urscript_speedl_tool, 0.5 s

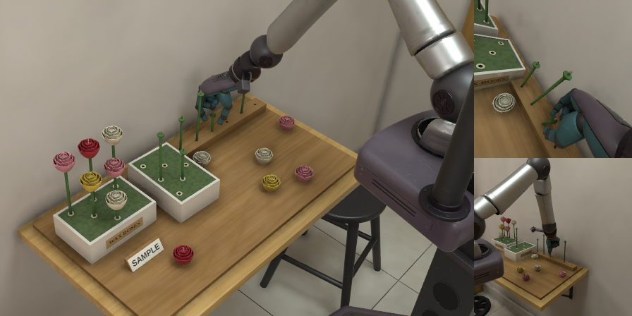R 11 992 1317, 0 100 0, -97 0 23, 13, tips 15 27 124, 15 66 125, 6 43 74, -10 40 66, -21 39 60. Base. Camera 1848, 5 65 76, 100 -7 0

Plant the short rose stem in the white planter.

speedl(in_tool([0.001, -0.001, 0.000, 0.00, 0.00, 0.00]), a=5)
rq_move(248)
set_thumb([0.000, 0.014, 0.000])
set_index([0.002, -0.014, 0.000])
set_middle([0.000, 0.000, 0.000])
set_ring([0.000, 0.000, 0.000])
set_little([0.000, 0.000, 0.000])
set_base([0.000, 0.000, 0.000])
